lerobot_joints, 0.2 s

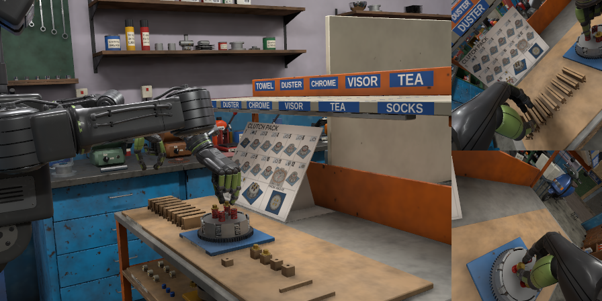R joints 95 3 -101 75 70 -106 131, 535 -33 112, 0 0 -100, 47 -88 0, 6, tips 16 31 125, 16 61 126, 7 44 64, -10 42 57, -22 42 52. L joints 94 76 -86 122 76 -66 36, 448 283 172, -2 -1 -100, -97 25 2, 21, tips 15 -29 125, 24 -65 126, 6 -64 125, -10 -41 66, -21 -39 59. Torso joints 429. Base. Camera -30 -1052 398, 48 87 -14, 87 -49 -5
{"right_j1.pos": 95.2, "right_j2.pos": 3.2, "right_j3.pos": -101.3, "right_j4.pos": 75.3, "right_j5.pos": 70.5, "right_j6.pos": -106.0, "right_j7.pos": 131.3, "right_grip.pos": 7, "right_thumb_x.pos": 16.4, "right_thumb_y.pos": 31.1, "right_thumb_z.pos": 124.6, "right_index_x.pos": 15.8, "right_index_y.pos": 60.6, "right_index_z.pos": 125.7, "right_middle_x.pos": 6.7, "right_middle_y.pos": 44.4, "right_middle_z.pos": 63.8, "right_ring_x.pos": -9.7, "right_ring_y.pos": 42.5, "right_ring_z.pos": 56.6, "right_little_x.pos": -22.1, "right_little_y.pos": 41.6, "right_little_z.pos": 51.5, "left_j1.pos": 93.9, "left_j2.pos": 75.7, "left_j3.pos": -85.7, "left_j4.pos": 122.0, "left_j5.pos": 75.6, "left_j6.pos": -65.5, "left_j7.pos": 35.5, "left_grip.pos": 22, "left_thumb_x.pos": 14.7, "left_thumb_y.pos": -28.9, "left_thumb_z.pos": 124.5, "left_index_x.pos": 24.0, "left_index_y.pos": -65.1, "left_index_z.pos": 125.7, "left_middle_x.pos": 6.4, "left_middle_y.pos": -64.5, "left_middle_z.pos": 125.3, "left_ring_x.pos": -9.6, "left_ring_y.pos": -40.6, "left_ring_z.pos": 66.0, "left_little_x.pos": -21.0, "left_little_y.pos": -39.4, "left_little_z.pos": 59.1, "t1.pos": 429.4, "forward.pos": 0.0, "left.pos": 0.0, "turn_left.pos": 0.0}

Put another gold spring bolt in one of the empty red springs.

{"right_j1.pos": 97.8, "right_j2.pos": 11.0, "right_j3.pos": -103.5, "right_j4.pos": 89.3, "right_j5.pos": 63.9, "right_j6.pos": -93.3, "right_j7.pos": 114.7, "right_grip.pos": 9, "right_thumb_x.pos": 15.4, "right_thumb_y.pos": 30.1, "right_thumb_z.pos": 124.7, "right_index_x.pos": 14.9, "right_index_y.pos": 63.7, "right_index_z.pos": 125.8, "right_middle_x.pos": 6.7, "right_middle_y.pos": 43.4, "right_middle_z.pos": 71.8, "right_ring_x.pos": -9.7, "right_ring_y.pos": 40.8, "right_ring_z.pos": 62.1, "right_little_x.pos": -21.1, "right_little_y.pos": 39.6, "right_little_z.pos": 57.5, "left_j1.pos": 93.8, "left_j2.pos": 75.7, "left_j3.pos": -85.8, "left_j4.pos": 122.0, "left_j5.pos": 75.5, "left_j6.pos": -65.4, "left_j7.pos": 35.5, "left_grip.pos": 22, "left_thumb_x.pos": 14.8, "left_thumb_y.pos": -28.7, "left_thumb_z.pos": 124.5, "left_index_x.pos": 24.0, "left_index_y.pos": -64.4, "left_index_z.pos": 125.6, "left_middle_x.pos": 6.4, "left_middle_y.pos": -64.4, "left_middle_z.pos": 124.9, "left_ring_x.pos": -9.6, "left_ring_y.pos": -40.6, "left_ring_z.pos": 66.0, "left_little_x.pos": -20.8, "left_little_y.pos": -39.3, "left_little_z.pos": 59.2, "t1.pos": 430.2, "forward.pos": 0.0, "left.pos": 0.0, "turn_left.pos": 0.0}
